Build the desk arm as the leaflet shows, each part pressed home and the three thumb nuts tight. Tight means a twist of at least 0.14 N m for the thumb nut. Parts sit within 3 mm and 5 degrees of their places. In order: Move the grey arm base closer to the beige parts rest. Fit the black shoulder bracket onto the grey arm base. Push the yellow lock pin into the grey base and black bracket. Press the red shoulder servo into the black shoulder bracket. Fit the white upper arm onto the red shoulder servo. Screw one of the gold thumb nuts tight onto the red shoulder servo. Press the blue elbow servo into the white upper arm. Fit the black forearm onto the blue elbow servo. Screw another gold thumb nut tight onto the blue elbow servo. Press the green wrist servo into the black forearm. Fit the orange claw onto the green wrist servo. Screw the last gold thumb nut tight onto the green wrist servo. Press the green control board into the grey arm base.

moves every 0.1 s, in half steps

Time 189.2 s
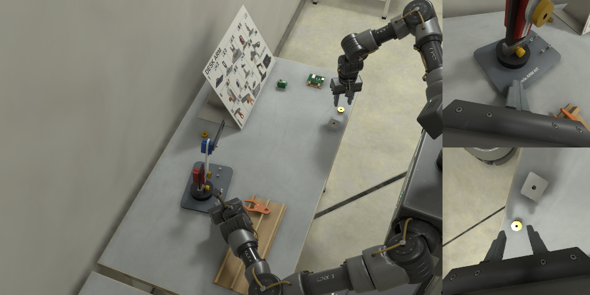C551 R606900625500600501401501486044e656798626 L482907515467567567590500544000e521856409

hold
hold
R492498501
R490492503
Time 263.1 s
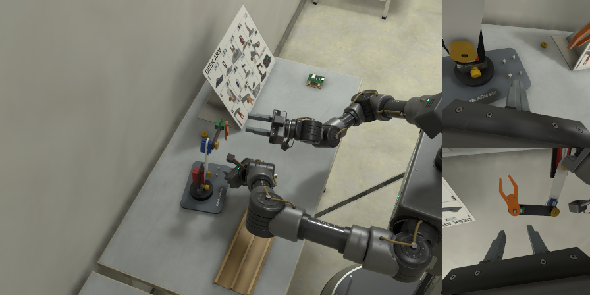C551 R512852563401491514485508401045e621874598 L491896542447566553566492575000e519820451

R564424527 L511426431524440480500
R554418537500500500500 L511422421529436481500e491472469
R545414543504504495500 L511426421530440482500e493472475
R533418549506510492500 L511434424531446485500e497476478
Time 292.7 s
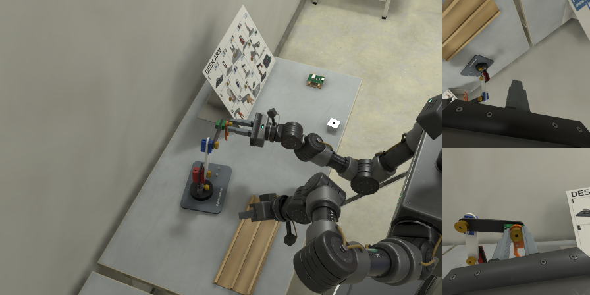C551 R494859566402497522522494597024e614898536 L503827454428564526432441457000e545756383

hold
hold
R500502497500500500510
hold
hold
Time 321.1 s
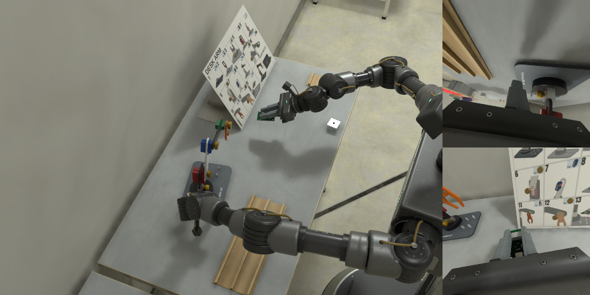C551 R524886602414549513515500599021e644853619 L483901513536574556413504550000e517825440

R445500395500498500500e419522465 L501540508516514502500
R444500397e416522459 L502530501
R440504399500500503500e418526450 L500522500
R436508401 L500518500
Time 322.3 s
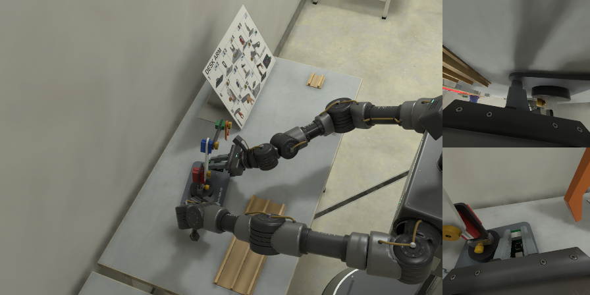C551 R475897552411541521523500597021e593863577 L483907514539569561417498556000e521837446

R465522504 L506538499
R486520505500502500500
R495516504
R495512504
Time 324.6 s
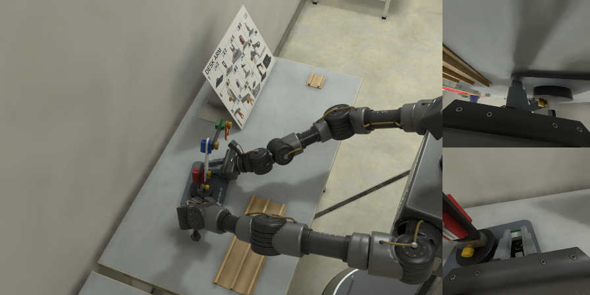C551 R472903553410540520522500598021e590864570 L484907514539569561417498556000e520837445

hold
R492518501
R492510501
R493504500
R493500500
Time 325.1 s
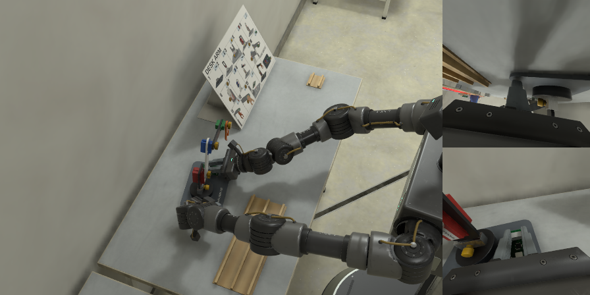C551 R472903553411540520522500598021e590864571 L483907514539569561417498556000e520837445

hold
hold
R494506501
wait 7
R494508501500500500513
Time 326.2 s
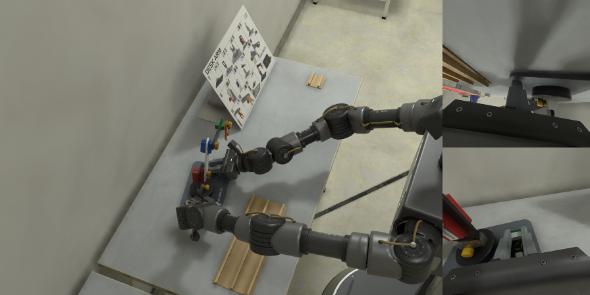C551 R472903553411541520522500598021e590864571 L483907514539569561417498556000e520837445

hold
hold
hold
R496506502
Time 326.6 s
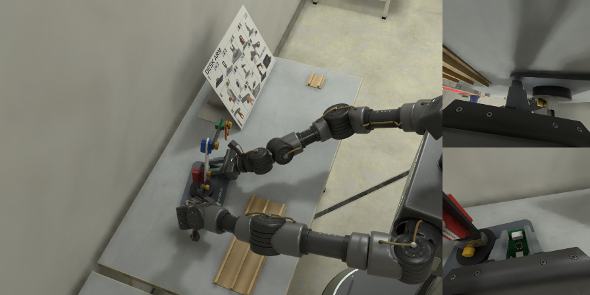C551 R472903553411541520522500598034e590864571 L483907514539569561417498556000e520837445

R511496498
R528486493
R533484479500498500500
R531488461500496503466
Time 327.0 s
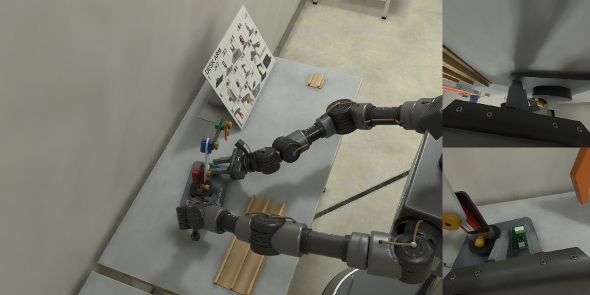C551 R479899549410540519521500598034e594864576 L483907514539569561417498556000e520837445

R532494436500498503500
R529500420502498504500
R513510415501500506500
R494520426499502504500
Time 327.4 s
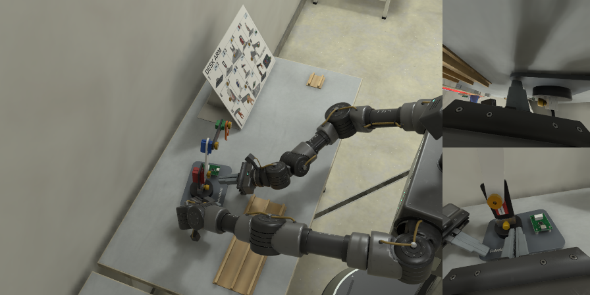C551 R485898532409536519520500598000e593865573 L483907514539569561417498556000e520837445

R474526454500502503500
R465526484500502503500
R468520499
R478512503
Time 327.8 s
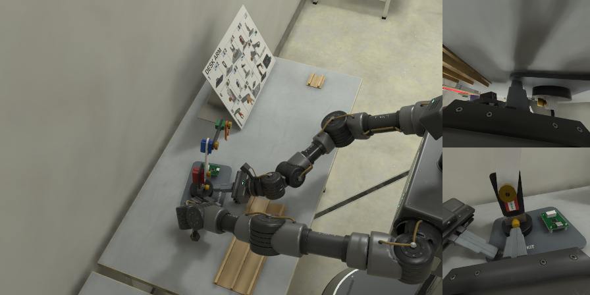C551 R480901528408534520521500598000e589866564 L483907514539569561417498556000e520837445

R485508504
R488508503
hold
hold
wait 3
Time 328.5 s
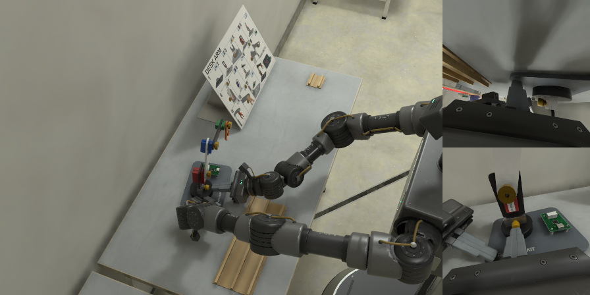C551 R479901528408534520521500598000e588866563 L483907514539569561417498556000e520837445

R492508501
hold
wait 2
R489508502
R482508504501502498500
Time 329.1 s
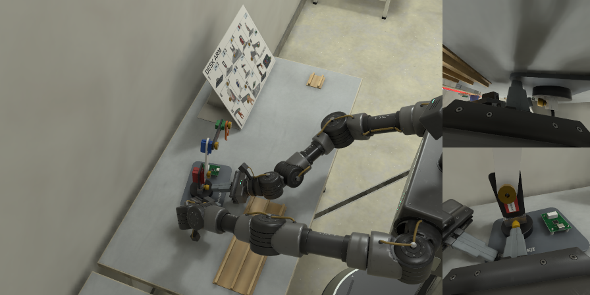C551 R478901528408534520521500598000e588866563 L483907514539569561417498556000e520837445

R476508505
R475508507
R475508507
R476506505
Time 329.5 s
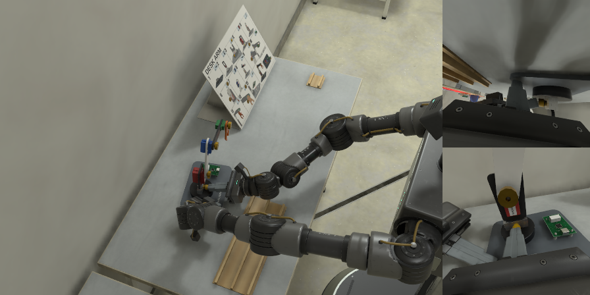C551 R475901529408534521522500598000e587865560 L483907514539569561417498556000e520837445

R479510509
hold
hold
R486514509
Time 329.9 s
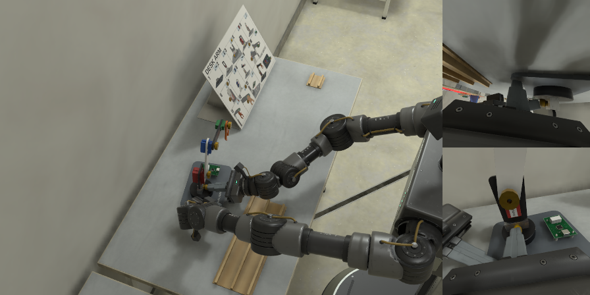C551 R475901529408534521522500598000e587865560 L484907514539569561417498556000e521837445

R490514507
R494512505
R492510504500500497500
R492510504
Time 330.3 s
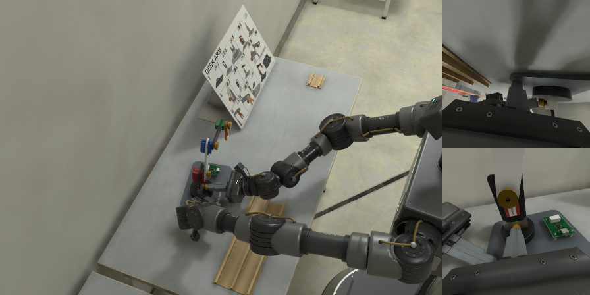C551 R475901529408534521522500598000e587865560 L483907514539569561417498556000e520837445

hold
hold
R508502499498500499513 L503522500496500499500
R528494496 L500498500500500500500
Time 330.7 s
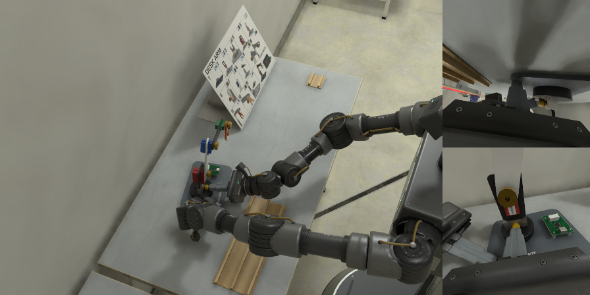C551 R477901529408534520522500598000e587866562 L484907514540569561417498556000e520836444

R538482493502500497500 L499478502
R548470493504500495540 L498462499
R564456487502498494537 L492458487497500500500
R576452484502498494500 L478464472497498498540
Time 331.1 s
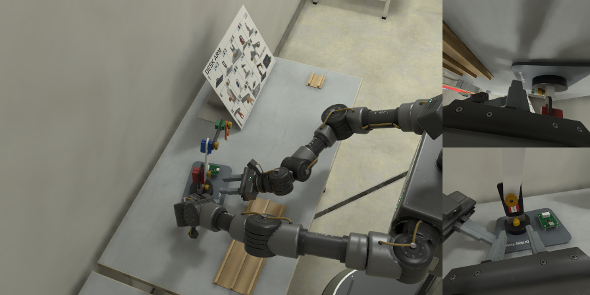C551 R489893526410538520521498598048e590864570 L482900512539569561417499555000e518830440

R573456484501500498500 L466470455496498495540
R566462484500502503500 L462470440496498495540
R553468485499502504500 L468472435498500499540
R541476488498502506500 L473472438502502501538
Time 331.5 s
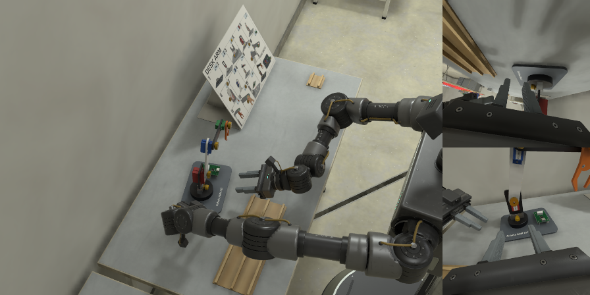C551 R502885523409536520521498598050e590857577 L474893499540569560416501555034e516827437

R524488495 L477476453504502505500
L480480473504502505500
L489490487
hold
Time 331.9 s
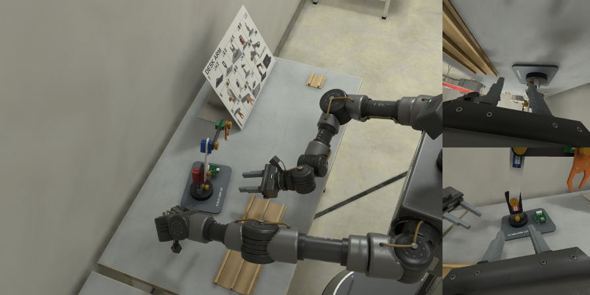C551 R504885523409535521522499598050e589853578 L471890494539569561417498556050e515825433

L500500500
hold
hold
hold
R503500500
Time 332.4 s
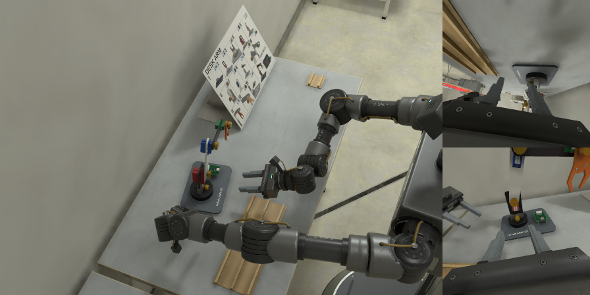C551 R504885522409535521522499598050e589853578 L471890494539569561417498556050e516825433

R506496499 L502502501
R506494499
hold
L500500503
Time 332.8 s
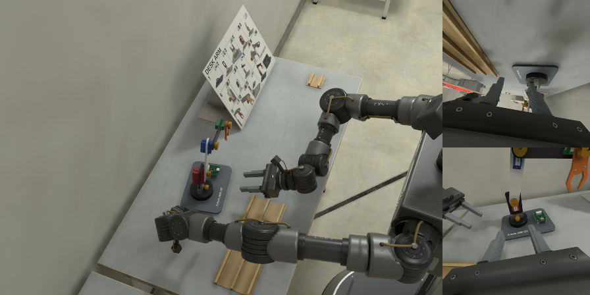C551 R505884522409535521522499598050e588852578 L471890494539569561417498556050e516825433

hold
L500500500
hold
hold
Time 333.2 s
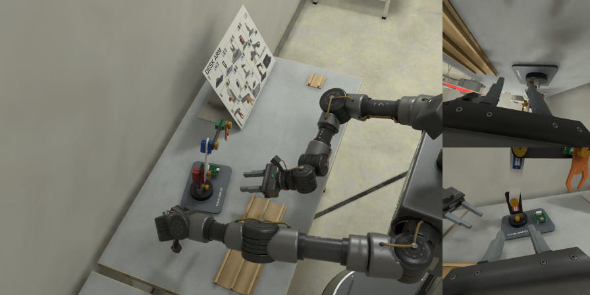C551 R505884522409535521522499598050e588852578 L471890494539569561417498556050e516825433

hold
hold
hold
hold
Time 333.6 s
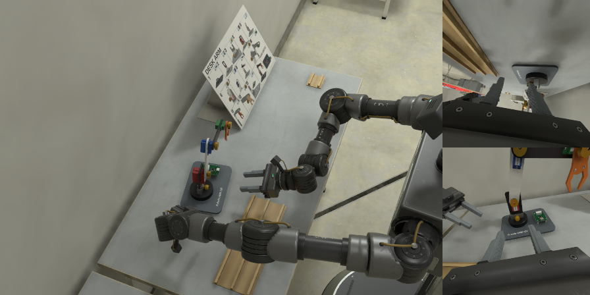C551 R505884522409535521522499598050e588852578 L471890494539569561417498556050e516825433

done
